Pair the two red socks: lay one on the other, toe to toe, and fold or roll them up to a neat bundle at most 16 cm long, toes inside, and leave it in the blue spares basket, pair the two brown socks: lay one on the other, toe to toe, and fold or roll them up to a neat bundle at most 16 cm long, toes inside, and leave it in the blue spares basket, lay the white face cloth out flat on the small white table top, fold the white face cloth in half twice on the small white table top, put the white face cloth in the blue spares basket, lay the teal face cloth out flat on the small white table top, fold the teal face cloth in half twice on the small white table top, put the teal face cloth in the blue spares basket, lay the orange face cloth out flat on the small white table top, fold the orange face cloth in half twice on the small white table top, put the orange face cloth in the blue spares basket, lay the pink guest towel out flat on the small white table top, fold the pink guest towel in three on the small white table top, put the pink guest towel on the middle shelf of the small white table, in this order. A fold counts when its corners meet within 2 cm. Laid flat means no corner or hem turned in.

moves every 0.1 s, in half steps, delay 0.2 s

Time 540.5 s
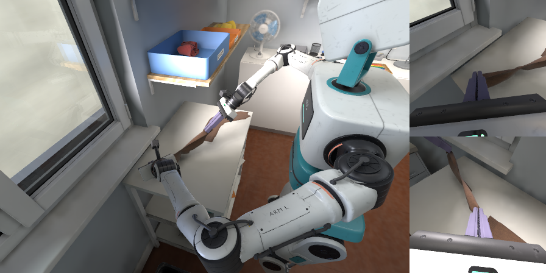C541 R498661450436576488477496597003e599592505 L440664398458566562583499556002e505603291

hold
hold
hold
hold
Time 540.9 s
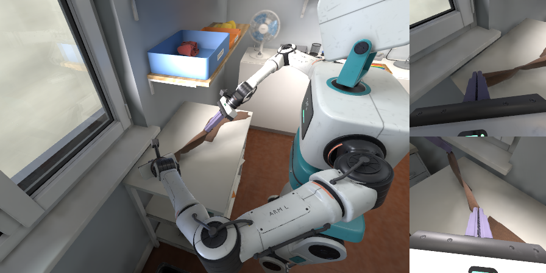C541 R498661450436576488477496597003e599592505 L440664398458566563583499556002e505603291

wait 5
R510496521 L510496519502504502500
R521490545 L522492541504506504500
R534486562498498502500 L534488560506508505500e494504521
R540486573 L539486571508510505500
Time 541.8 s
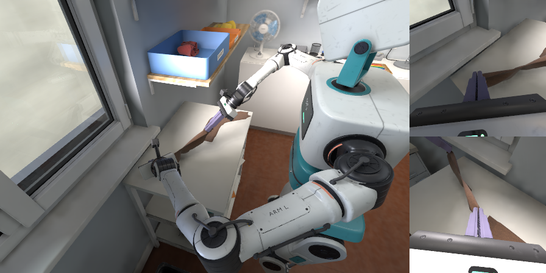C541 R499661452436576488477496597003e601592505 L440663399459565564583499555002e505603291

R540490577500500502500e578484506 L538488574508512505500
R540496579 L536494576508512503500
R537498582 L534496578508510503500
R535500584500500498500 L531496584508510505500
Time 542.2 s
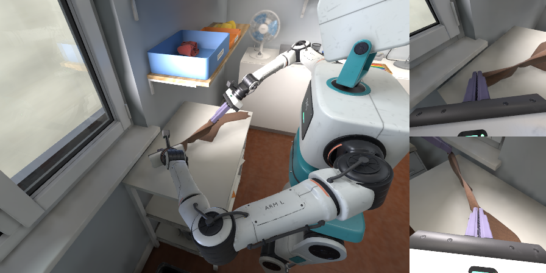C541 R507658467435575487477496597003e618589507 L449660414461561570587500549002e504605297

R531500582 L531496588508510505500
R529500582500500498500 L531498588508508503500e497512564
R531500582502500496500 L533498586506508503500e501512564
R533500582502500496500 L533500582506508503500e505514563
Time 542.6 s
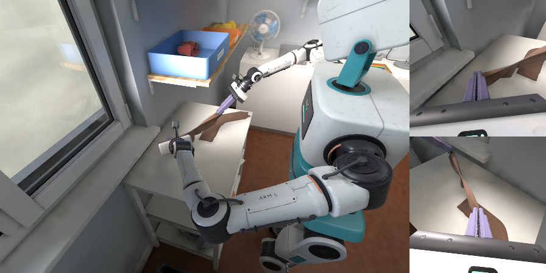C541 R515658485435575487477496597003e631588506 L456660432466556576591499542002e503610309

R535500584 L534502580506508503500
R535502586500500498500 L534500580506508503500
R533504586500500496500 L536498580506508503500
R531504584 L538496580506506503500
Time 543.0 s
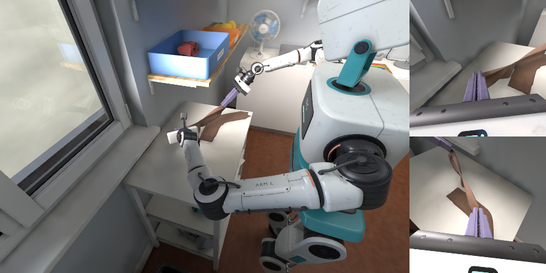C541 R524658505437576488477496597003e639588504 L465660453470551581594499535002e505613327

R531504586502500496500 L540498581506506501500
R529502586 L539500583506506501500e524498573
R529502584 L537502582504506502500e528488579
R532506578502500498500 L534504576504506502500
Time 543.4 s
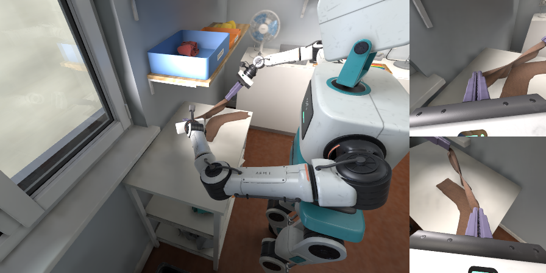C541 R530658522438578488477497597003e639588504 L473659469474548584595498530002e508614339

R529506563502500496500 L528504561
R521504547 L518504542502502500500
R509502525 L508502521502502500500
L501500506
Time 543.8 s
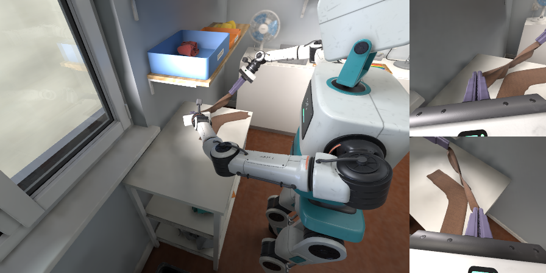C541 R537659538439579488476496597003e636589504 L481660485477545586596499527002e515612355

hold
hold
hold
hold
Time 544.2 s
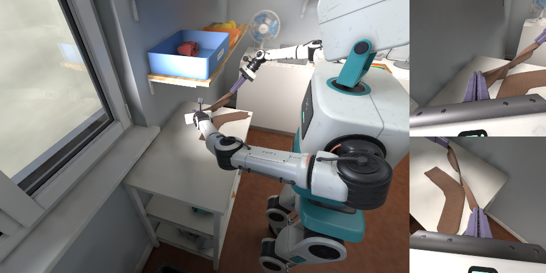C541 R538660541440579489476496597003e635589505 L482660488478544587597499526002e517611359

hold
R507506495 L507508493498498500500e495500493
R511512491 L515514488496496500500e492506485
R511514487 L520516486496496500500e496524479
R520520478 L528522481492492497500e503548472
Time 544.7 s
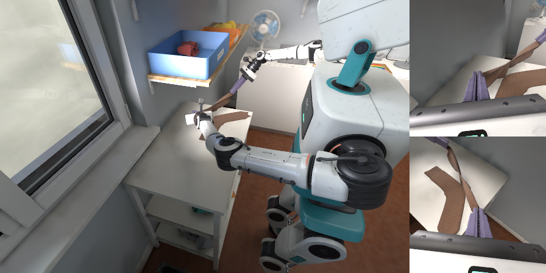C541 R539660541440579489477496597003e636589505 L483662487477545586596499527002e516611358

R534524467500500498500 L533530471487488495500e509558469
R540524462500500496500 L536528466485484494500e511548475
R538524460500500496500 L536526464485482494500e508532481
R535530457498500496500 L534528461485480494500
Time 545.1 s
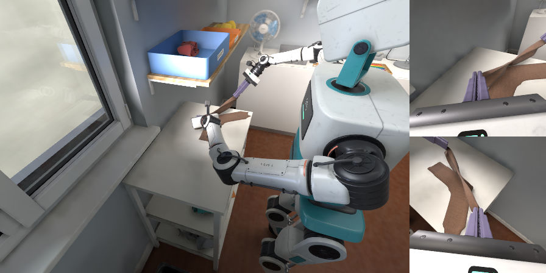C541 R544665535441580489477495597003e641589503 L489667481472552580594498534002e517620352

R535534459498500496500e530504485 L534532461483480492500
R532536461501500494500e526506487 L536538466483482492500
R530540465 L537542470485482492500
R528544467500500496500 L535546474487482493500
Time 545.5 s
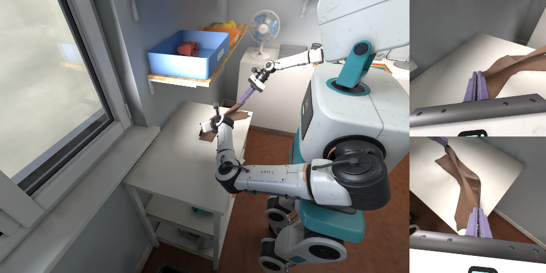C541 R552672526443582490477496597003e649589500 L496673473464563569588499548002e519626349

R528548467501500494500 L531550475487482493500e512502515
R521542474 L522546480491486493500e502486518
R514532481500498498500 L513534487492490495500e498482516
R507518491 L509520493e499490510
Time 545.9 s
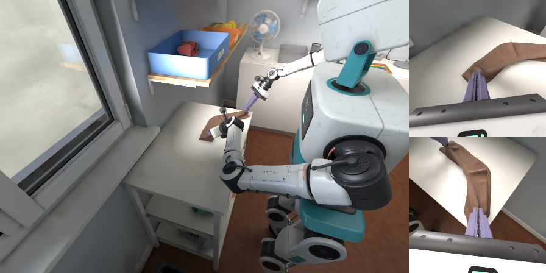C541 R558681519446584490477496597003e653589498 L504684467459571557581500559002e522630351

R502506498500500498500 L504506498498498498500e500496504
hold
hold
hold
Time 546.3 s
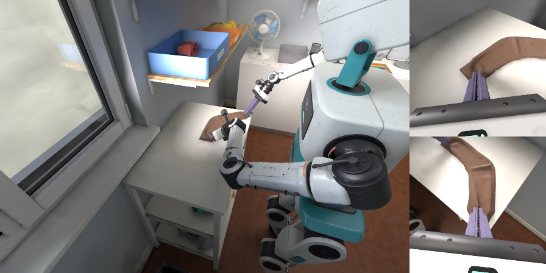C541 R559685517447584490476496597003e652589499 L505687466458573554579499562002e522627353

R500500500 L500502500
R500502500500500500514 L500504500500500500516
R500502500500500500513
hold
hold
